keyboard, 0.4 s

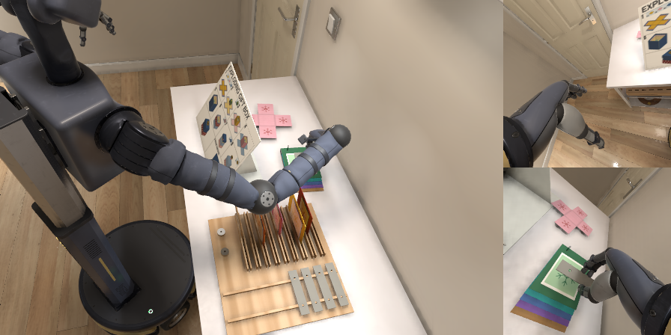R 277 898 801, 0 100 0, -12 0 99, 22, tips 15 28 124, 24 64 125, 6 64 125, -10 42 56, -22 42 51. L -501 660 1096, 0 100 0, -66 0 -75, 96, tips 15 12 123, 21 -106 124, 4 -106 125, -13 -107 122, -28 -104 102. Base. Camera 1002, 5 78 63, 100 -6 0

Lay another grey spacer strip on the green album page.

R> a25 f19 w65 x14
